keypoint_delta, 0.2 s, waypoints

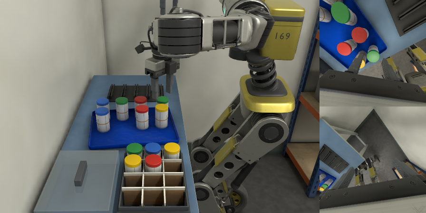R 44 266 1365, 0 100 0, 47 0 88, 110. L 12 434 878, 0 100 -1, 69 1 72, 54. Base. Camera 533, 0 48 87, 100 -1 0

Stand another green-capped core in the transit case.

R500500500 L499519500500499502501500502 B500500500
